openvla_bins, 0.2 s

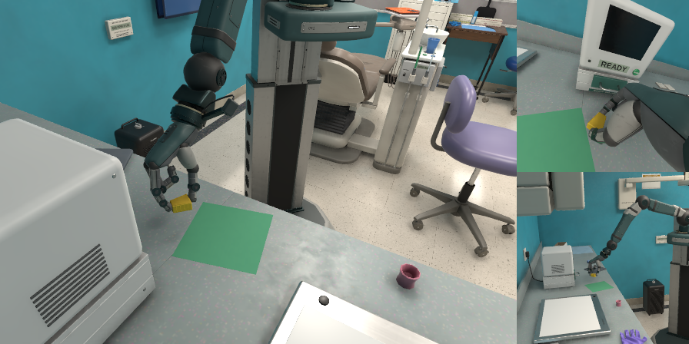R -143 51 593, 19 94 28, -81 31 -49, 17, tips 15 24 124, 15 69 125, 6 45 63. Camera 450, 4 -82 -58

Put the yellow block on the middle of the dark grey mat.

98 114 147 127 140 136 6 128 128 128 128 128 128 128 128 128
